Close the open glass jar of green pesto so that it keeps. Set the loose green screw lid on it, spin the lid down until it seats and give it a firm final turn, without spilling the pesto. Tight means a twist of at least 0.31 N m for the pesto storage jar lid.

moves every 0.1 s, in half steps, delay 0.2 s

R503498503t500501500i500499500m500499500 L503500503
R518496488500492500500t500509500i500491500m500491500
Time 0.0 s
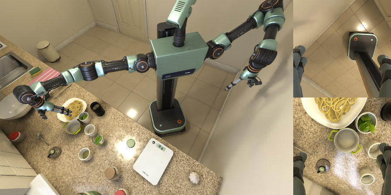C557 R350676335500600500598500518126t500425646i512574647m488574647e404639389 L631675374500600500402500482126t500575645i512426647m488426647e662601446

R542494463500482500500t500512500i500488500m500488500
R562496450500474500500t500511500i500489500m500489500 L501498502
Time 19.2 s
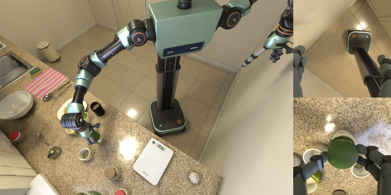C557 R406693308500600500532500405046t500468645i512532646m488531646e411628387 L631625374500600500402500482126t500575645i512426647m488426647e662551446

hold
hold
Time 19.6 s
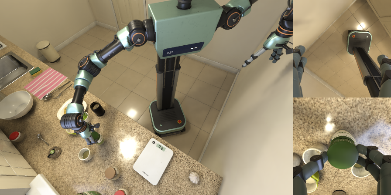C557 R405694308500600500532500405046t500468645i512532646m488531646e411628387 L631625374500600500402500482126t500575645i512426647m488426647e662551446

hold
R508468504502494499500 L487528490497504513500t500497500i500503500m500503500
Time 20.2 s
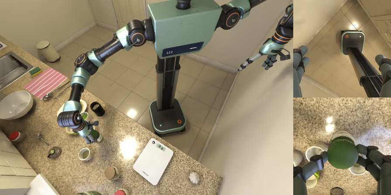C557 R410686308503600501541500409046t500468645i512532646m488531646e408622387 L625635369485599496402484487113t500566646i512436647m488436647e673570441

R564492502498472491500 L460548476491496528500t500502500i500503500m500503500e516606485
R558498502498474491500 L458544477492494525500t500500499e506624485
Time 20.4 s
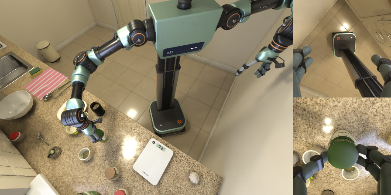C557 R419684308505600501552498415046t500468645i512532646m488531646e408622388 L621642366472596493405471488110t500563646i512436647m488436647e678586439

R567500503497470490500 L452546472491492528500t500499498e496646488
R578496501497466490500 L452548469491486530500t500492501i500505501m500505501
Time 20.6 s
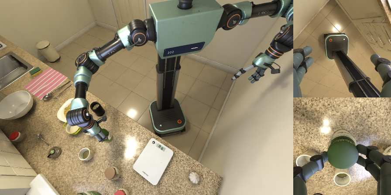C557 R425684308508600501561495421046t500468645i512532646m488531646e409626387 L616647363463592489408462487107t500563646i512440647m488440647e679600437

R585494500494464489500 L457550466494482531500t500501500i500499500m500499500
R585496500494464489500 L462548466497480531500t500495501i500504500m500504500
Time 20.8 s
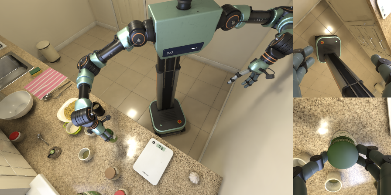C557 R431684308511599501568493427046t500468645i512532646m488531646e410628387 L612650360456589486412454485105t500562645i512440647m488440647e678607437

R584496502494464489500 L464542468498478530500t500502499i500498499m500498499
R581498501494466489500 L466542471501476527500
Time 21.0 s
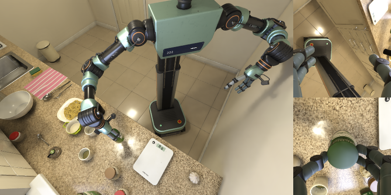C557 R441684308515599500577489437046t500468645i512532646m488531646e413633386 L607656356447582481420443480102t500560646i512442647m488442647e674624436

R581500501493464488500 L468542470503474526500
R582504503493464488500 L472544469506472523500
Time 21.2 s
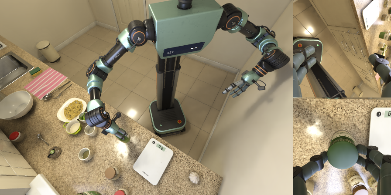C557 R452684308519598501586483451046t500468645i512532646m488531646e420642383 L602662351438575475431433471102t500560646i512441647m488441647e665642437

R581506501491466489500 L478544469509472521500
R581510501490466490500 L480546470509474521500
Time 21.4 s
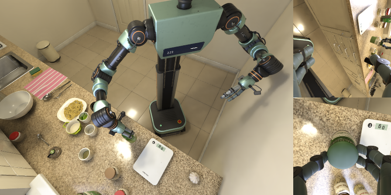C557 R461684308524597501591478464046t500468645i512532646m488531646e426648381 L598667347434569470441428463104t500561645i512440647m488440647e657652437

R581514501488466489500 L483550470512474521500
R579514503488466489500 L484554471516474520500
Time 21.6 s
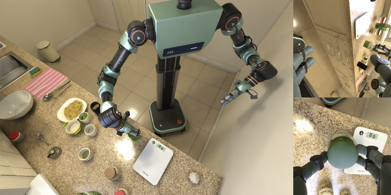C557 R470686308527596500594474477046t500468645i512532646m488531646e433654380 L596672343432565466451425455104t500561645i512440647m488440647e648660437

R581516501488466489500 L482556471518474519500
R580516500488466489500 L482558471518474519500
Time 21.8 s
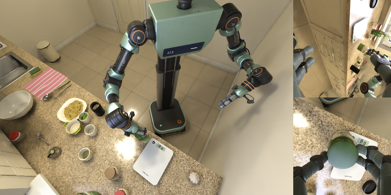C557 R477687308530595500595470487046t500468645i512532646m488531646e436657380 L595677340431562464460425448104t500561645i512440647m488440647e644663437

R578516501487468490500 L482560471519476518500
R581516501487468490500 L480564470522478518500
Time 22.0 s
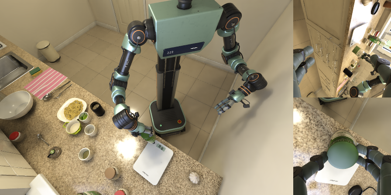C557 R488690308535594500594465505046t500468645i512532646m488531646e448664379 L592685336430559461474427437104t500561645i512440647m488440647e632670436

R581518501486466489500 L475564469524480517500
R578516501484468490500 L470564470527482517500
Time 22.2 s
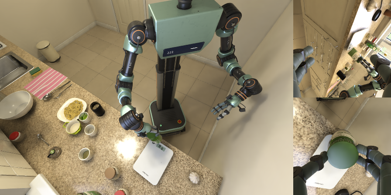C557 R495692308537593500592463515046t500468645i512532646m488531646e452666379 L590690333429558460482430431104t500561645i512440647m488440647e628671435

R578514501484468490500 L465564469528484516500
R580514500484468490500 L459562469530486514500
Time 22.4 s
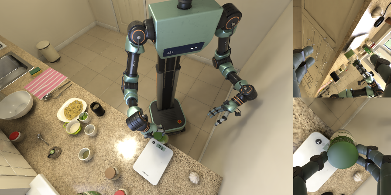C557 R504694307541591500587460528046t500468645i512532646m488531646e461669379 L587698329428557460492436424104t500561645i512440647m488440647e621674432

R581510498483468488500 L454558465531490516500
R581504498484472490500 L448552462531494516500
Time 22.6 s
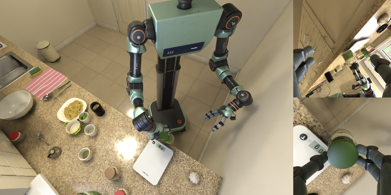C557 R515696307545589500580459544046t500468645i512532646m488531646e473672380 L582707325426556463502447415104t500561645i512440647m488440647e611676425

R580500497489484493500 L440544461533498515500
R577496497495494497500 L434534460534500513500
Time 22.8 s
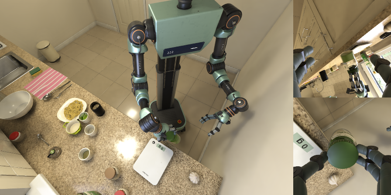C557 R522697307548588500574459553046t500468645i512532646m488531646e477672381 L578712322424556467506455411104t500561645i512440647m488440647e609676421

R568494499499498498500 L430520459533504512500
R554494500 L428504458533510512500
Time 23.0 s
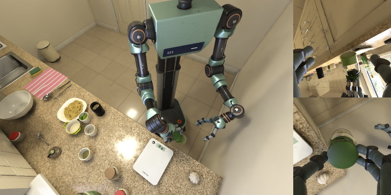C557 R530698306549587500571460558046t500468645i512532646m488531646e486672381 L571716317421555473509467406104t500561645i512440647m488440647e604675413

R524496501 L430486461530514509500
L432472467529516507500
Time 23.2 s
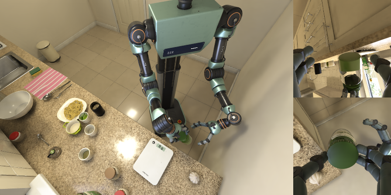C557 R538697306550587500571460558046t500468645i512532646m488531646e494671381 L563718312417553482508480402104t500561645i512440647m488440647e600673403

R497496503 L443464477527516504500
L457466486520512502500
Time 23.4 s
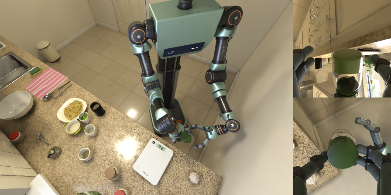C557 R540697306549587500571460558046t500468645i512532646m488531646e497671381 L555716308414551494502492400104t500561645i512440647m488440647e597668392

L479478494510506500500
hold
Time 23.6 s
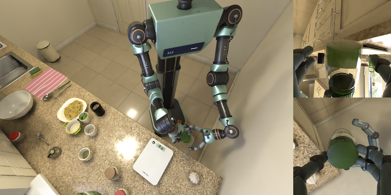C557 R539697305550587500571460558046t500468645i512532646m488531646e497671381 L548712306413550505496503400104t500561645i512440647m488440647e595659379

hold
hold
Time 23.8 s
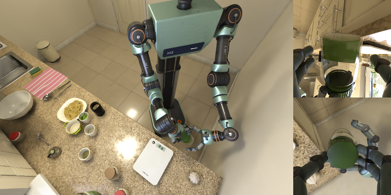C557 R539697306550587500571460558046t500468645i512532646m488531646e497671381 L548711305414550506495504400104t500561645i512440647m488440647e595658378

hold
hold
